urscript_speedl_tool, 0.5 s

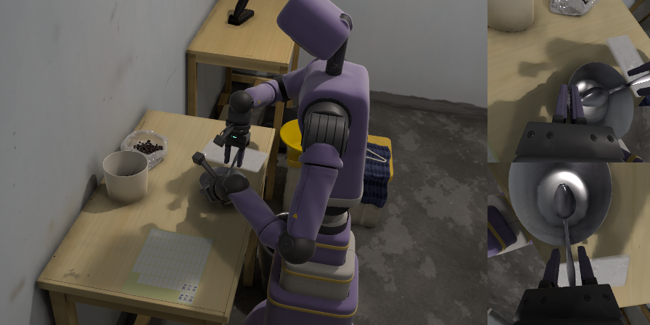R 30 907 1261, -6 99 -16, -93 0 38, 28. L -42 927 1149, -43 61 67, 74 -20 65, 5. Camera 951, 4 59 81, 100 -7 0

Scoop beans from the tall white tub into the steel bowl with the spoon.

speedl(in_tool([-0.012, -0.001, 0.000, -0.01, 0.26, 0.00]), a=5) # right
rq_move(151) # right
speedl(in_tool([0.000, 0.000, 0.000, 0.00, 0.00, 0.00]), a=5) # left
rq_move(237) # left
